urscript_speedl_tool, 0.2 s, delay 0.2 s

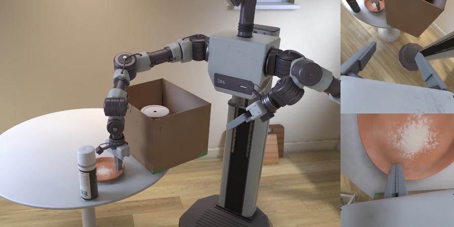R -196 895 1319, 2 100 2, -71 0 71, 0. L 262 576 1170, -53 72 45, 69 6 72, 104. Camera 905, 1 42 91, 100 -3 0

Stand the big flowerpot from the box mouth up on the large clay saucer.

speedl(in_tool([-0.006, 0.000, -0.033, 0.00, 0.00, 0.01]), a=5) # right
rq_move(254) # right
speedl(in_tool([-0.002, 0.000, -0.001, 0.00, 0.00, 0.00]), a=5) # left
rq_move(0) # left
